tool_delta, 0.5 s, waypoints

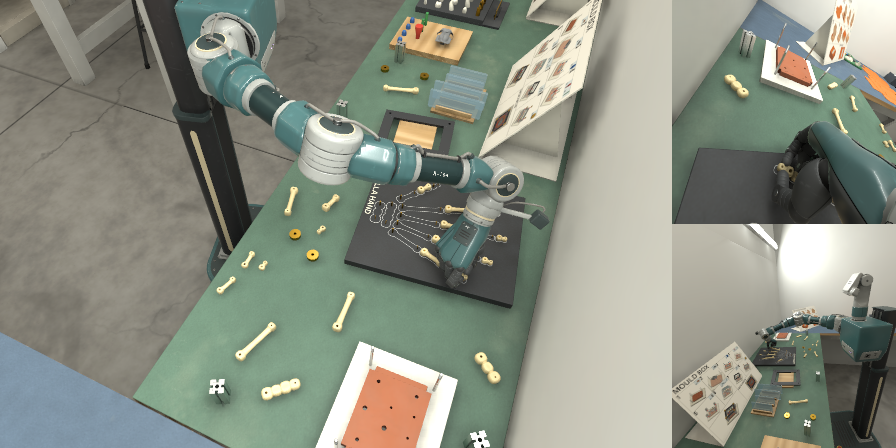R 249 854 497, 9 99 -9, -71 1 -71, 0, tips 18 35 107, 19 55 108, 6 44 67, -10 42 60, -21 41 54. Base. Camera 877, -1 80 60, 100 1 0

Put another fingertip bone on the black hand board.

R500500498501504493499t501502499i501497499m500500500r500500500l501500500 B500500500
